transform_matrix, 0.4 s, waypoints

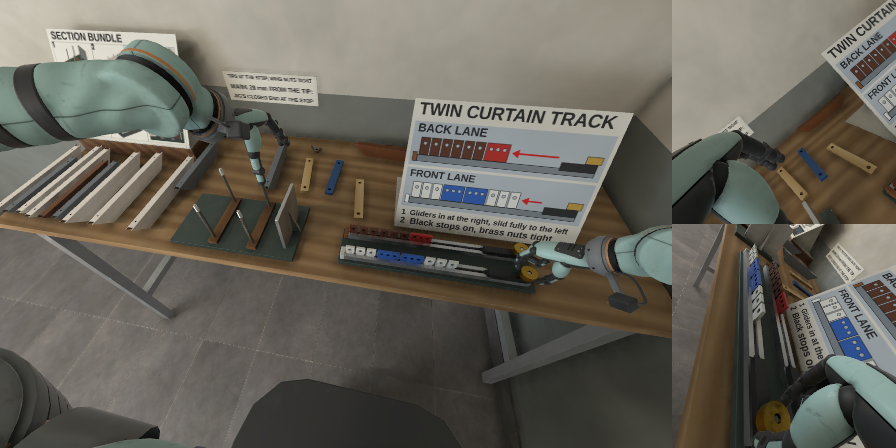R 457 -314 52, 0 0 -100, 63 77 0, 18, tips 15 19 105, 12 62 105, 5 37 58. L 468 203 262, 7 -22 -97, -99 8 -9, 81, tips 13 10 103, 18 -87 105, 4 -89 105. Base. Head 12 46. Camera 122 15 551, 61 14 -78, 20 -98 -2
right matrix: -0.774 0.633 -0.003 0.457 0.633 0.774 0.001 -0.314 0.002 -0.001 -1.000 0.052; gripper: 0.018; thumb: 0.015 0.019 0.105; index: 0.012 0.062 0.105; middle: 0.005 0.037 0.058
left matrix: -0.099 -0.993 0.068 0.468 -0.972 0.082 -0.219 0.203 0.212 -0.088 -0.973 0.262; gripper: 0.081; thumb: 0.013 0.010 0.103; index: 0.018 -0.087 0.105; middle: 0.004 -0.089 0.105
base: 0.000 0.000 0.000
head: 0.201 0.800

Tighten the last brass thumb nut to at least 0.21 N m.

right matrix: -0.774 0.634 -0.003 0.457 0.634 0.774 0.000 -0.314 0.002 -0.002 -1.000 0.052; gripper: 0.011; thumb: -0.004 0.024 0.105; index: 0.029 0.056 0.105; middle: 0.005 0.037 0.057
left matrix: -0.099 -0.993 0.069 0.468 -0.972 0.082 -0.220 0.203 0.213 -0.089 -0.973 0.262; thumb: 0.013 0.010 0.104; index: 0.018 -0.089 0.105; middle: 0.004 -0.090 0.105
head: 0.204 0.799
